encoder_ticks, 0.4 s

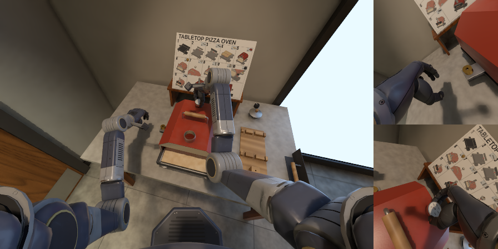R joints -25 48 21 70 -8 -81 -11, 632 -61 247, -4 2 -100, 96 27 -4, 38, tips 15 21 124, 24 73 125, 5 74 125, -10 43 56, -22 42 51. L joints 18 16 -9 87 19 -56 -22, 578 233 143, 20 -4 -98, -96 17 -21, 39, tips 15 -20 124, 24 -74 125, 6 -74 125, -10 -41 66, -21 -39 59. Torso joints 650. Base. Head 0 53. Camera 109 1 762, 59 0 -80, 0 -100 0
1769,2593,2289,2846,1953,1127,1921,38,15,21,124,24,73,125,5,74,125,-10,43,56,-22,42,51,2249,2233,1945,3037,2268,1406,1801,39,15,-20,124,24,-74,125,6,-74,125,-10,-41,66,-21,-39,59,650,0,0,2048,2049,2655

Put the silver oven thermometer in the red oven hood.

1769,2582,2290,2840,1956,1142,1921,23,18,51,115,22,58,122,5,60,121,-11,43,56,-22,42,50,2249,2233,1945,3037,2267,1406,1801,39,16,-20,124,24,-74,125,6,-73,125,-10,-41,66,-21,-39,59,650,0,0,2048,2050,2655
